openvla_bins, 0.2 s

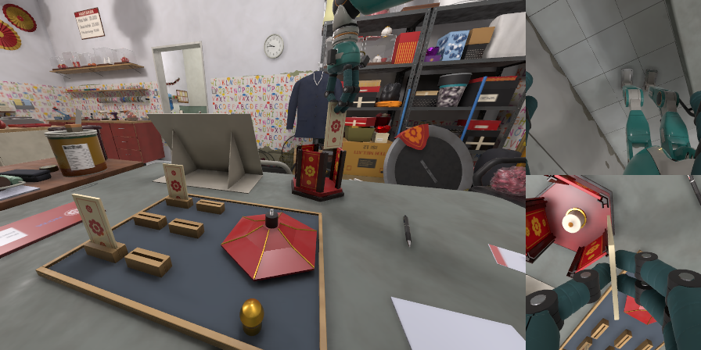R 210 -189 487, 2 96 29, 37 26 -89, 0, tips 0 -8 145, 12 7 146, -12 8 147. L -396 -44 -56, 0 94 34, 70 -25 67, 126, tips 0 75 145, 12 -74 147, -12 -74 147. Base. Head -46 20. Camera 272, 0 -94 -34

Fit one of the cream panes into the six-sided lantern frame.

133 127 130 128 126 127 0 128 128 128 128 128 128 128 128 128 128 128 128 128 128 128 255 128 128 128 128 128 128 128 128 128 128 128 128 128 128
